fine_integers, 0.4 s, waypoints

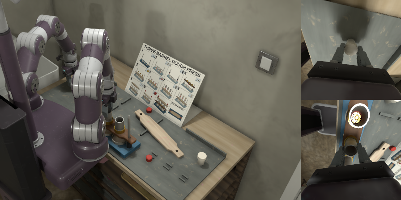R 334 0 166, -1 1 -100, 95 30 0, 40. L 460 389 65, 0 0 -100, 100 -9 0, 40. Base. Camera -467 -836 1226, 61 45 -65, 62 -78 4
33423,-5,16620,-18568,-25232,-22,3999,46015,38855,6507,23114,21209,-20,3991,0,0,0

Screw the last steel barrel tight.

33386,-89,16529,-26854,-16220,-36,3583,46023,38835,6457,23121,21210,-17,3672,-3,1,0
